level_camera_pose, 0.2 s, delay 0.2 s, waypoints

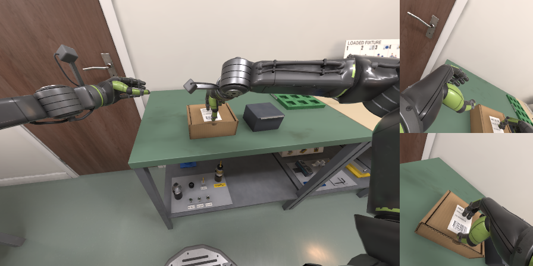R 45 277 440, -3 98 18, -14 -18 97, 42, tips 15 13 124, 24 71 125, 6 70 125, -10 41 65, -22 40 58. L -198 191 457, 84 29 46, 48 0 -88, 51, tips 15 -14 124, 21 -80 125, 4 -80 125, -12 -80 121, -27 -82 109. Base. Head -8 41. Camera 1233, 0 66 75, 100 0 0
R511569360497598518486482597042t500500500i500500500m500500500r500500500l500500500 L451548364584529546548500412051t500500500i500500500m500500500r500500500l500500500 B500500500 E500500

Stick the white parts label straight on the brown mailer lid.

R511571360499600503485497599048i500510500m500510500r500499501l501500501 L450548364584529545547500412051l500501500 E502500
